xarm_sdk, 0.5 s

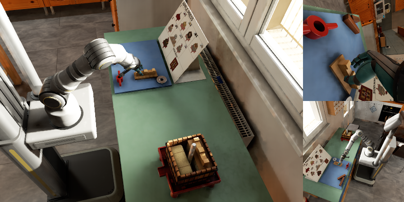R 449 275 54, 44 -2 -90, 4 100 0, 36, tips 12 15 104, 18 64 105, 3 64 105. Base. Camera 289 -677 987, 14 61 -78, 98 -22 1
arm.set_servo_cartesian([449.1, 274.9, 54.3, 180.0, 26.0, 177.9])
arm.set_gripper_position(384)
arm.move_thumb(12.3, 14.9, 104.1)
arm.move_index(17.5, 63.8, 105.1)
arm.move_middle(3.1, 64.0, 105.1)
base.move(0.0, 0.0, 0.0)

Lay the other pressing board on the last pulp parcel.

arm.set_servo_cartesian([449.3, 275.5, 40.2, 179.9, 26.0, 177.9])
arm.set_gripper_position(387)
arm.move_thumb(12.4, 14.7, 104.2)
arm.move_index(17.3, 64.1, 105.1)
arm.move_middle(3.2, 64.0, 105.1)
base.move(0.0, -0.1, 0.0)
